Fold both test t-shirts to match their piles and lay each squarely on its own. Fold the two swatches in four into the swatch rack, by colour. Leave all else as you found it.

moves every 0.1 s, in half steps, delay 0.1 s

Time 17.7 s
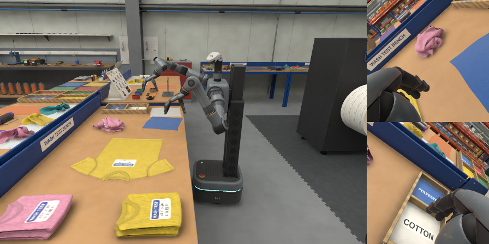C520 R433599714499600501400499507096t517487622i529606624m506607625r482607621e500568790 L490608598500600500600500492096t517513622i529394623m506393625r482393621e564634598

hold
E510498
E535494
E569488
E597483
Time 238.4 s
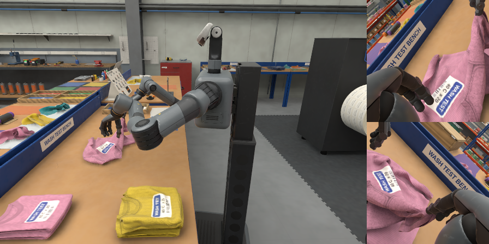C520 R423612586499600501404499470096t517487622i529605624m506607624r482606621e515614621 L412617524500600501586500450046t517484623i526422625m506422625r485422621e471577430

L497516555500482500500t500499500
L497524555500482500500r500501500
L497530549500482502500i500501500
L498532540500482502500i500501500m500499500
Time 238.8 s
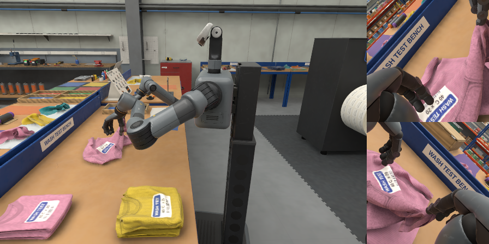C520 R423611586499600501404499470096t517487622i529605624m506607624r482606621e515614621 L411620537500600500592500462045t517484623i526422625m506423624r485422621e465583442

L501532528500486500500m500501500
L500532518500490500500
L499532508500494500500
L499530506
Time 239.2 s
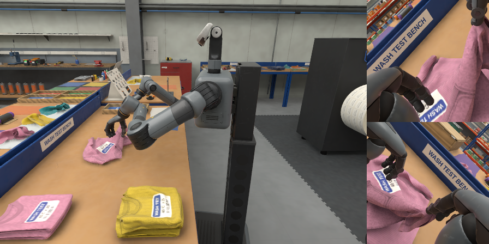C520 R423612587499600501404499470096t517487622i529605624m506607624r482606621e515614621 L411627543500600500596500472044t517484623i526423625m506423624r485423621e463587451

L498528504e500506504
L500528504e500504502
L500522502
L500518500
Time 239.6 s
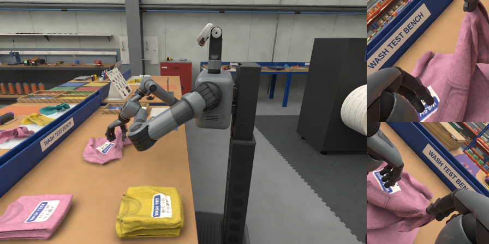C520 R423612586499600501404499470096t517487622i529605624m506607624r482606621e515615621 L410633544500600500596500473044t517484623i526423625m506423624r485423621e464589452

L500510500
hold
hold
hold
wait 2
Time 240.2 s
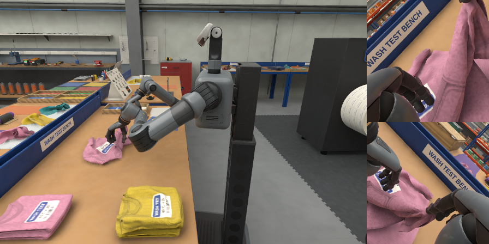C520 R423612586499600501404499470096t517487622i529605624m506607624r482606621e515615621 L410636545500600500596500473044t517484623i526423625m506423624r485423621e464590452

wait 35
L500506500
L500512498
L500514498
L500514498
L500514498
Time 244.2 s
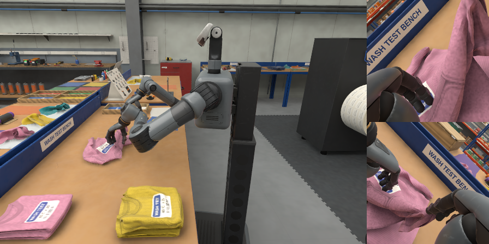C520 R423612586499600501404499470096t517487622i529605624m506607624r482606621e515615621 L410638544500600500596500473044t517484623i526423625m506423624r485423621e465591452

L500512498
L500508498
hold
hold
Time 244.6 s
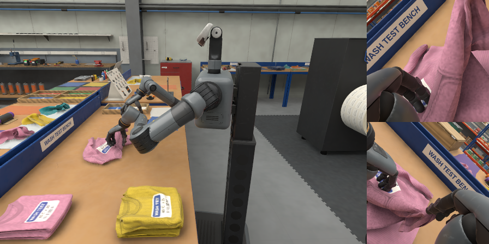C520 R423612586499600501404499470096t517487622i529605624m506607624r482606621e515615621 L410640544500600500596500473044t517484623i526423625m506423624r485423621e465592452

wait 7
L502498500t500496500i500504500m500503500r500504500
Lt501493499m500501500r501506500
L502500500t500499500i500502500r500502500
L504500500t500497500i500505500m500504500r500505500
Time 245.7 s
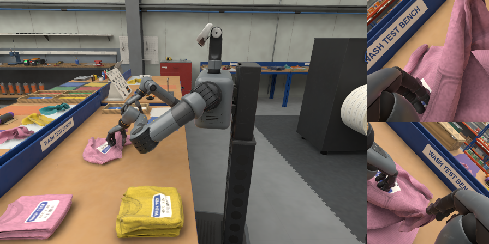C520 R423612586499600501404499470096t517487622i529605624m506607624r482606621e515615621 L410640544500600500596500473037t517479623i526426625m506425624r485427621e465592452

Lt500497501m500506501r500506500
L504500500t500494500i499507500m500511500
L504500502t500491500m500507500r501506500
L504500502t500494500i499507500m500505500r501506500
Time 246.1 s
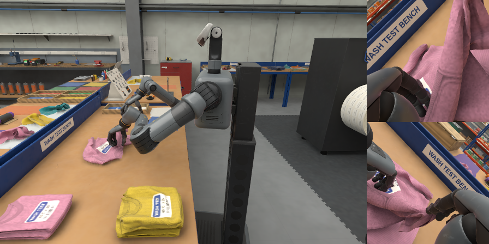C520 R423612586499600501404499470096t517487622i529605624m506607624r482606621e515615621 L411640544500600500596500473026t517475624i525432625m506433624r486433621e466592452

L504498500t500491500m500505500r501506500
L504500500t500497500i500505500r501506500
L504500500t500496500i499505500m500505500r501506500
Lt500496500i499505500m500505500r501506500
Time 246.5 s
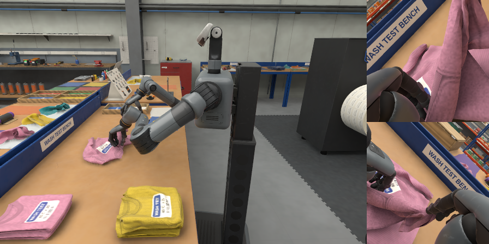C520 R423612586499600501404499470096t517487622i529605624m506607624r482606621e515615621 L412640544500600500596500473012t517468624i525439625m506439624r486440621e466592451

Li499506500m500505500r501506499
Lt500495500i499506500m500505500r501506499
Lt500495500i499506500m500505500r500506500
Lt500495500i499507499m500505500
